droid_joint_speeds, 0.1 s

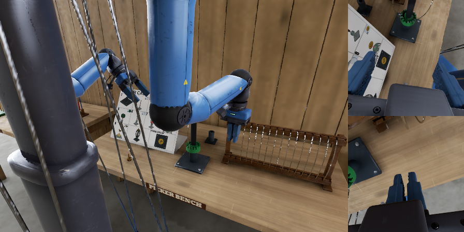R joints 23 -12 111 0 -100 -7, 340 -323 936, 0 1 -100, -28 -96 0, 10. L joints 4 -14 124 44 -104 -75, 353 83 1057, 6 -67 -74, -100 -9 0, 94. Torso joints 841. Base. Camera -331 -381 1309, 84 38 -40, 40 -92 -3

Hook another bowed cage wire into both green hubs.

[0.18, 0.23, -0.40, 0.03, 0.18, -0.79, 0.90, 0.00, 0.00, 0.00, 0.00, 0.00, 0.00, 0.00, 0.000, 0.000, 0.000, 0.00]
